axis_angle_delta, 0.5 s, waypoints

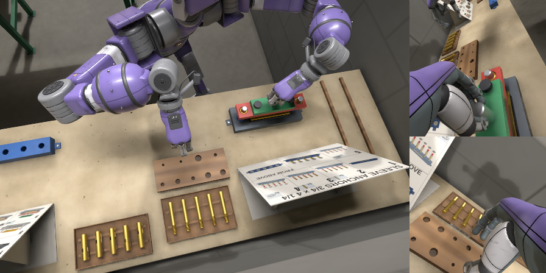R 452 -243 205, 0 0 -100, 94 -35 0, 46, tips 15 17 124, 24 77 125, 6 78 125, -10 41 66. L 494 115 158, 0 0 -100, 4 100 0, 18, tips 15 -30 124, 24 -63 125, 6 -62 126, -10 -43 56. Base. Camera 657 -340 920, -23 21 -95, 56 82 4

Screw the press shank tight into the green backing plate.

right position: 0.0 0.0 0.0; thumb: 0.0 0.0 0.0; index: 0.0 0.0 0.0; middle: 0.0 0.0 0.0; ring: 0.0 0.0 -0.1
left position: 0.0 0.1 0.0; rotation: 0.73 -0.63 0.28 0.3; gripper: 3.7; thumb: 0.0 1.0 0.0; index: 0.0 -1.1 0.0; middle: 0.0 -1.4 -0.1; ring: 0.0 0.2 0.4
base: 0.0 0.0 0.0
